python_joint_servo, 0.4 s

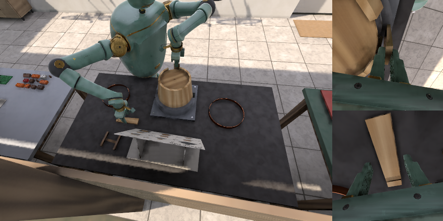R joints 38 107 -64 130 96 -62 16, 275 -455 49, 0 0 -100, 52 -86 0, 56. L joints 118 4 -91 100 -105 111 -90, 374 -39 248, -5 8 -100, -50 86 9, 11. Torso joints 268. Base. Camera 846 -646 943, -38 37 -85, 77 64 -6
right.servo_j([0.670, 1.875, -1.120, 2.271, 1.675, -1.091, 0.281])
right.gripper.move(0.056)
left.servo_j([2.066, 0.069, -1.593, 1.747, -1.835, 1.937, -1.576])
left.gripper.move(0.011)
torso.move(0.268)
base.move(0.000, 0.000, 0.000)

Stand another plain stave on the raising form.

right.servo_j([0.638, 1.812, -1.158, 2.236, 1.570, -1.053, 0.319])
left.servo_j([2.057, 0.030, -1.611, 1.688, -1.839, 1.931, -1.590])
left.gripper.move(0.000)
